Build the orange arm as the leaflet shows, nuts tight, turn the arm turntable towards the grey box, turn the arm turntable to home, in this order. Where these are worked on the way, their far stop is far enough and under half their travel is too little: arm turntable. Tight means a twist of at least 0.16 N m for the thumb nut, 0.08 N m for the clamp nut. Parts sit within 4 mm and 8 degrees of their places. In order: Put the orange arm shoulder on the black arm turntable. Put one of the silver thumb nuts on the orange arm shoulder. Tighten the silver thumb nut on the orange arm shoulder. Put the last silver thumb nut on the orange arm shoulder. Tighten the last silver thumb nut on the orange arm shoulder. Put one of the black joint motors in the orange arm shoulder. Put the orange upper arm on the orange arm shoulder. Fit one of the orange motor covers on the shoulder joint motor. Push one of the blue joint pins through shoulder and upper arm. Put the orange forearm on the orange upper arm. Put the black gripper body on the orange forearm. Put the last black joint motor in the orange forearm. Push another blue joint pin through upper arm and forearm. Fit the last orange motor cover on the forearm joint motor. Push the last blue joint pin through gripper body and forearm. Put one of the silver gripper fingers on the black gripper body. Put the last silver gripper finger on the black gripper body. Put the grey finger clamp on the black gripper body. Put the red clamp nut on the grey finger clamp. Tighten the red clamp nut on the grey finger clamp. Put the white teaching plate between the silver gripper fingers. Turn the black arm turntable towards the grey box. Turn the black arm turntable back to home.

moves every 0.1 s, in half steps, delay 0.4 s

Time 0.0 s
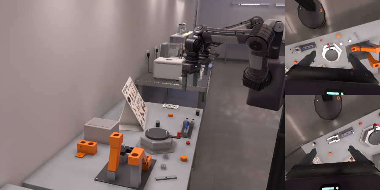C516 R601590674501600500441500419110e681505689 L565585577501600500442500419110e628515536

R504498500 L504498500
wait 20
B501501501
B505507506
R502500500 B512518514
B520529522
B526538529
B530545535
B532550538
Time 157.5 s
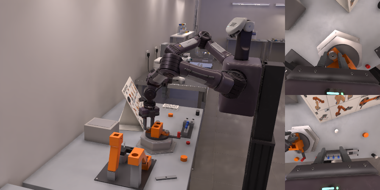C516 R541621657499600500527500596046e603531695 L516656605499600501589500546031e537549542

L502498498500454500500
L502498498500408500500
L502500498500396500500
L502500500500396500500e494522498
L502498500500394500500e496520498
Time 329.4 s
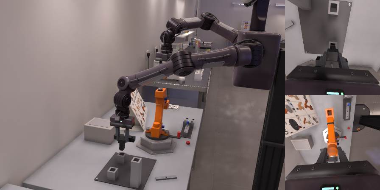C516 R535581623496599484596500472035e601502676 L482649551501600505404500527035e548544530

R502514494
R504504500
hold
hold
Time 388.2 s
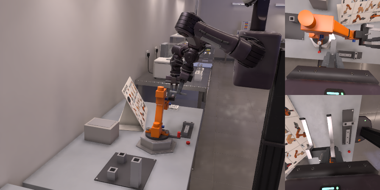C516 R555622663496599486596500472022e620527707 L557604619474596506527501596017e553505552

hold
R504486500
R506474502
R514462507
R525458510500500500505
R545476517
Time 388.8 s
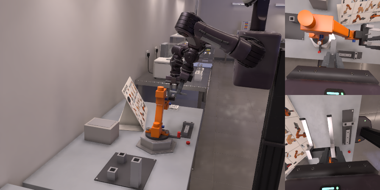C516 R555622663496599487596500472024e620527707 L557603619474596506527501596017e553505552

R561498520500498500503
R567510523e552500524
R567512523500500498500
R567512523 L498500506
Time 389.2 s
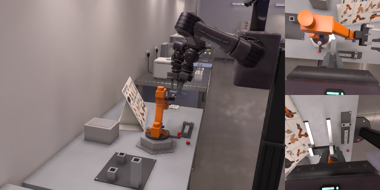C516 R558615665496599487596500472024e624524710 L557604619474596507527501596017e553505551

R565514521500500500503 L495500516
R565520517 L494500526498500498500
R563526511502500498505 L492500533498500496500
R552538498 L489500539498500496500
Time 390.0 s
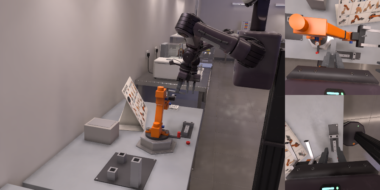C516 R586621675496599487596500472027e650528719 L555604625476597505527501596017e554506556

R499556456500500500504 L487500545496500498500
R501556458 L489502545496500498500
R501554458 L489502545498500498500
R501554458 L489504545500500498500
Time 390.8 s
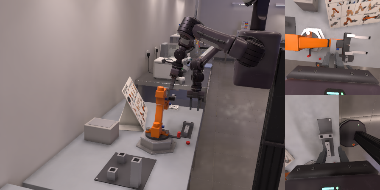C516 R592646661497599487596499472037e639539716 L549605647481598500527505596017e560510577

R501506488 L502500506e503524512
R503500492 L502500500e496530506
R494510471502500498500 L499502512e510526523
R486522449506500498500 L496508524
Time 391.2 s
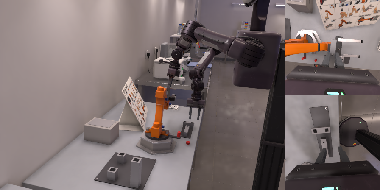C516 R591657650497599487596500473040e628546711 L546607657482598500527505596017e566514586

R480522438508500499500 L497514520
R479516434506500498504 L497514510
R477510432506500498500 L502508500
R479506434508500499500 L504502496
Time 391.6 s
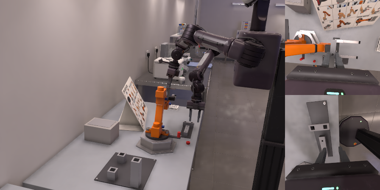C516 R590660647497599487596500472040e625548709 L546608660481598501527505596017e566519589

R481504434508500499500e449516434
R481504434506500498505e453514432 L502498496
R479506434506500498500e459516431
R477508436506500498497
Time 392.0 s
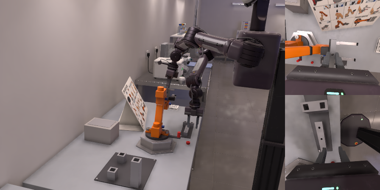C516 R585664633498600493596500473040e612555697 L545611664482598501527505596017e569522592

R478512440
R484518449504500500500
R491520463502500500507
R494516475
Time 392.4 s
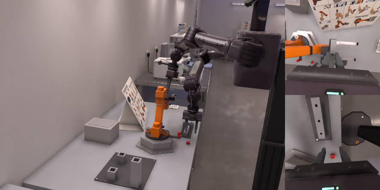C516 R580665618500600498596500473045e601558681 L545611664481598501527504596017e569522592

R499508488
R500502496
hold
hold
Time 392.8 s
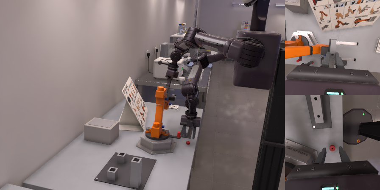C516 R576669607500600500596500472042e597563669 L545611664481598501527504596017e569522593

hold
hold
hold
R502500500500498500500 L502500496
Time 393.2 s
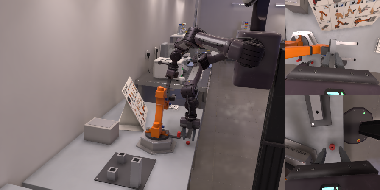C516 R576671606500600500596500473042e597564667 L545611664481598501527504596017e569522593

R502504500502496500503 L504502496
R502506498502494500500 L504504494
R502506498500492500500 L502504494
R502506500500492500495 L502504496
R500506500500492500494 L504506496
R502508498500492500500 L504506496
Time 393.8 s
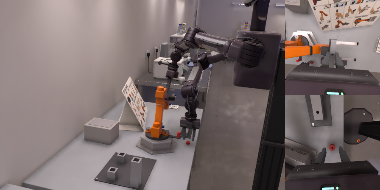C516 R576671606500600501597500474042e597564667 L545611664481598501527504596017e569522592

R502508498500494500490 L502506498
R502510498500494500495 L502504498
R502510498 L502504496
R502508498 L502506496
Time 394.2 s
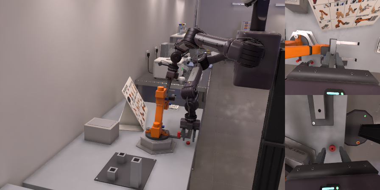C516 R576673606500600501598500480045e597564666 L545613663481598501527504596017e569523592

R500506498 L502506496
L502506496
R502500500500500500503 L502506496
R502498500500500500503 L502506496
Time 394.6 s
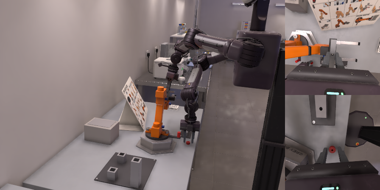C516 R576675606500600501599500484035e597565665 L545614663481598501527504596017e569523592

R502498498500500502503 L502506496
R500498498500500502496 L502506498
L502504498
L502504496
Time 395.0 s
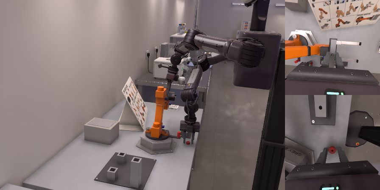C516 R576676606501600501599500484036e597566665 L545616663482598501527504596017e569524592

R502500498502500500506 L500506496
L500506496
R502498498500500500500 L502504496
L502504496
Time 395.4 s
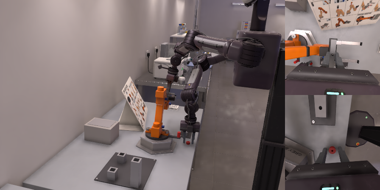C516 R576676606500600500599500484038e597566665 L545618663481598501527504596017e569525593

L502504496
L502498498
hold
hold
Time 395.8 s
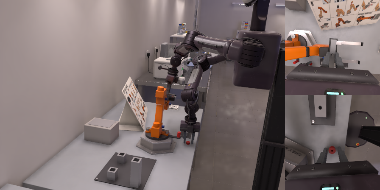C516 R576676606500600501599500484034e597566665 L545619663481598501527504596017e569526593

L502500496
hold
hold
R502498498500500500466 L500500496500500500515
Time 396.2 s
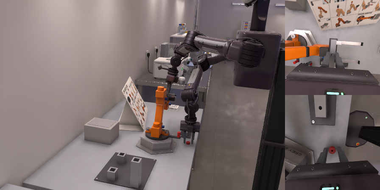C516 R576676606500600501599500484034e597566665 L545619663481598501527504596017e569526593

hold
hold
hold
hold
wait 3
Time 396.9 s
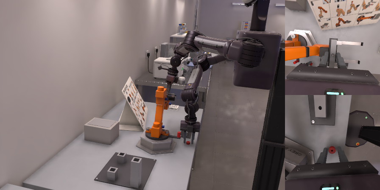C516 R576676606500600501599500484030e597566665 L545619663482598501527504596032e569526593

hold
L502482498
L502462496
L502444494
L503430488500498500500
L502424468500492500500e490440473
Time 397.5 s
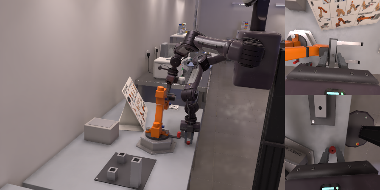C516 R576676606500600501599500484022e597566665 L545619663482598501527504596032e569526593

L504426446502488500500e487420455
R500500498 L505434432502486498500e486420441
L506440424502484498500e487430435
L506444420502482498500e487438431
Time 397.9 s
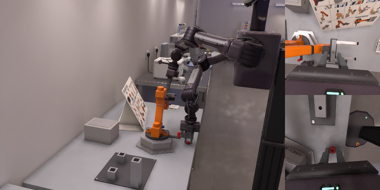C516 R576676606500600501599500484022e597566665 L545607662481598501526504596032e568520590

L508450418502482498500e493444429
L510458417502482498500e495452425
L511466411502480498500e490468421
L509478406500478500500e488480421
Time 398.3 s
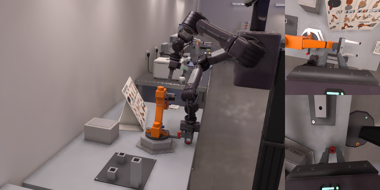C516 R576676606500600501599500484022e597566665 L546592649481598500516503599032e565502577

R502498500 L507490406500476500500e501476428
R502486502 L507502406498474500500e503482430
R502470506 L511508407498474500500e495498429
R505452510 L511514409498476500500e491508429
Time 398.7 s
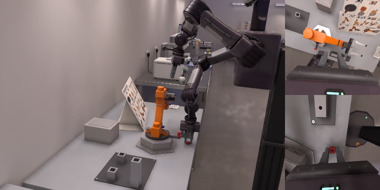C516 R576676606500600501599500484022e597565665 L548583630482598500501500600032e563490559

R507440517 L509516410500476500500e493512429
R508432529 L511518411500476500500e497514428
R509432541 L511520411498478500500e501518428
R510436551 L512526413498476500500e503522430
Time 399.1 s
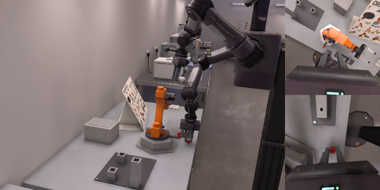C516 R576673607500600501599500484022e597564667 L549583609482598497482500598032e563487541

R512442557 L516534415500474500500e503526436
R512446561 L518548425500476500500
R511448563 L519562435498478500500
R507448563 L518574451498482500500
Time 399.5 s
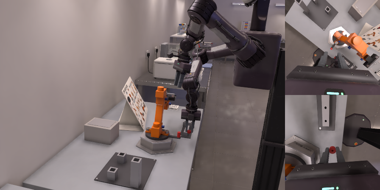C516 R577659613499600501599501484022e597555676 L551587588483598494465500594032e562490524

R501444562 L519580465500484500500
R496442558 L518576477500486500500
R490440553e529454536 L517568483500488500500
R486438551498500500500e526438528 L515554487500490500500e480546505
